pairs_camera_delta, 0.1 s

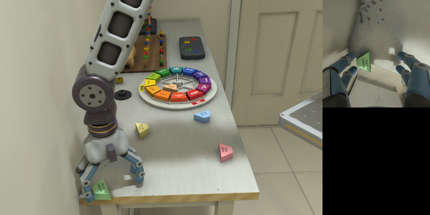R -112 171 717, 5 84 53, 90 -27 34, 99, tips 19 -58 146, 18 58 147, -18 58 146, -18 -58 147. Base. Camera 550, -5 -84 -54

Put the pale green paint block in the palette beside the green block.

position x=-1 y=+2 z=+2 rotation rx=+0.0 ry=+0.0 rz=+0.1 grip=-1 thumb thumb_x=+0 thumb_y=+0 thumb_z=+0 index index_x=+0 index_y=+0 index_z=+0 middle middle_x=+0 middle_y=+0 middle_z=+0 ring ring_x=+0 ring_y=+0 ring_z=+0 | base forward=+0 left=+0 turn_left=+0.0
